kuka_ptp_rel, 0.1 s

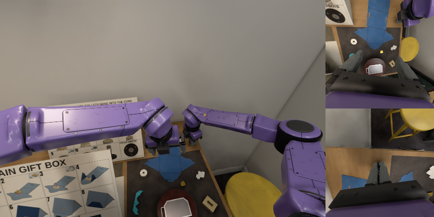R joints 84 59 79 93 51 94 96, 524 -352 29, 1 -14 -99, -100 -4 0, 8. L joints 121 0 74 93 95 70 46, 406 -159 222, 13 -26 -96, -38 -90 19, 94. Torso joints 816. Base. Camera 130 -31 663, 72 -28 -64, -36 -93 0

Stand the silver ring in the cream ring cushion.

R: PTP_REL {A1 1.96, A2 0.97, A3 -0.22, A4 1.69, A5 -0.04, A6 1.64, A7 -2.34}
R: GRIP(5.8)
L: PTP_REL {A1 0.05, A2 0.05, A3 0.03, A4 0.11, A5 -0.01, A6 -0.01, A7 0.08}
